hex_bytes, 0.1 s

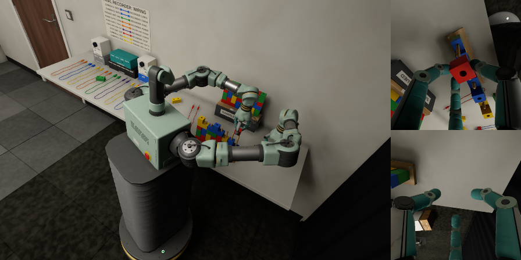R 518 879 814, -1 100 1, 62 1 -79, 60, tips 0 -38 147, 33 19 146, -33 19 147. L 336 836 916, 0 100 2, -46 2 -89, 30, tips 0 36 147, 14 -9 148, -14 -9 148. Base. Camera 1069, 7 69 72, 100 -10 0

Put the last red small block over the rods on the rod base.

8008058028008007EE93480080080080080080080080080080880280080380680AE37800800800800800800800800800800800800
